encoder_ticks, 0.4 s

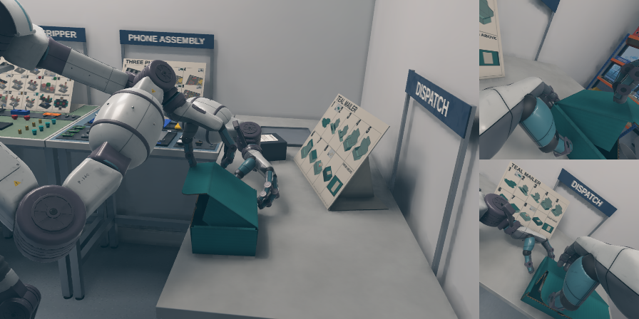R joints 68 17 -57 114 16 -103 61, 665 75 1024, 9 0 -100, 100 0 9, 65, tips 21 15 153, 30 101 154, 6 100 154. L joints 72 40 -67 67 134 -54 -17, 769 120 903, -43 -73 -53, -86 51 0, 85, tips 21 -6 153, 30 -111 155, 6 -111 154. Torso joints 515. Base. Camera 761 -1023 1447, -1 93 -36, 100 3 4
2816,2245,1400,3347,2232,877,2743,65,21,15,153,30,101,154,6,100,154,2869,2503,1282,2807,3571,1438,1850,85,21,-6,153,30,-111,155,6,-111,154,515,0,0,2048

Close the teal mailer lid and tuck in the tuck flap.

2790,2266,1357,3371,2135,931,2769,64,21,16,153,30,100,154,6,100,154,2869,2503,1283,2807,3571,1437,1850,85,21,-6,153,30,-109,155,6,-111,154,515,0,0,2048
